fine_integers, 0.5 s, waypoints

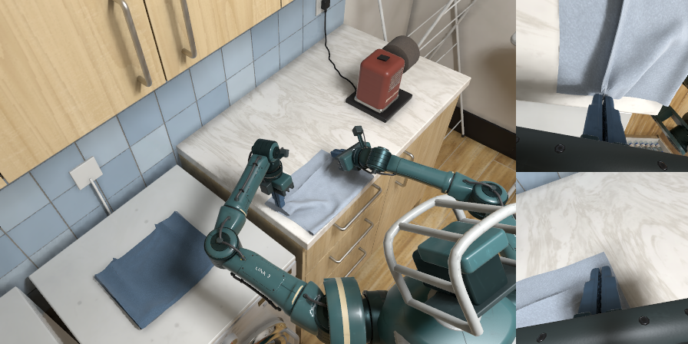R 668 133 945, 67 48 -57, 58 -81 0, 2. L 480 328 945, -16 -15 -98, -66 -72 22, 2. Camera -328 339 2069, 64 4 -77, -2 -100 -7
66766,13299,94517,-24344,-7772,-12785,216,47976,32846,94510,27392,-10676,-1372,244

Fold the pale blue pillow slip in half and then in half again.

69977,16335,92874,-24120,-7545,-13268,295,49865,35518,92665,27416,-10562,-1369,412
